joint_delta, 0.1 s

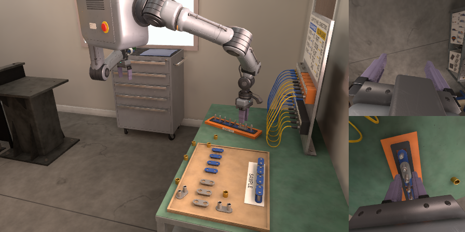R joints 53 59 -86 76 -57 -11 12, 433 -451 917, 1 0 -100, -100 -3 -1, 27. L joints -2 2 28 108 11 -108 -38, 361 451 1008, 0 0 -100, 0 -100 0, 94. Torso joints 634. Base. Camera -777 -1092 1539, 66 63 -41, 68 -73 -2

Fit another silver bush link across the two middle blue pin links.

R493557491581508494573505 L500500500499500501500500 B500500500
